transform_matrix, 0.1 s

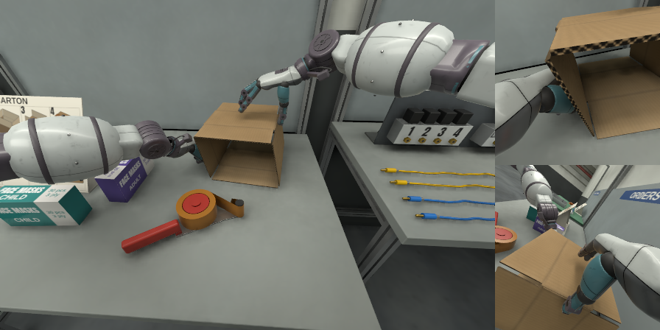R 888 -52 199, 5 26 -96, 19 94 26, 119, tips 22 -9 152, 30 130 154, 6 130 154. L 845 144 4, 0 -44 -90, -100 6 -3, 0, tips 44 -96 117, 40 -136 149, 7 -50 80. Base. Head 0 38. Camera 263 0 466, 79 0 -62, 0 -100 0
right matrix: -0.979 0.195 0.055 0.888 0.202 0.945 0.257 -0.052 -0.002 0.263 -0.965 0.199; gripper: 0.119; thumb: 0.022 -0.009 0.152; index: 0.030 0.130 0.154; middle: 0.006 0.130 0.154
left matrix: -0.069 -0.998 0.000 0.845 -0.897 0.062 -0.438 0.144 0.437 -0.030 -0.899 0.004; gripper: 0.000; thumb: 0.044 -0.096 0.117; index: 0.040 -0.136 0.149; middle: 0.007 -0.050 0.080
base: 0.000 0.000 0.000
head: -0.002 0.663

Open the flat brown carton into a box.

right matrix: -0.979 0.195 0.055 0.889 0.202 0.938 0.282 -0.054 0.003 0.288 -0.958 0.200; gripper: 0.118; thumb: 0.022 -0.008 0.152; middle: 0.006 0.130 0.155
left matrix: -0.065 -0.998 0.012 0.849 -0.916 0.055 -0.399 0.156 0.397 -0.037 -0.917 0.003; thumb: 0.045 -0.097 0.117; index: 0.040 -0.136 0.150
head: 0.000 0.663
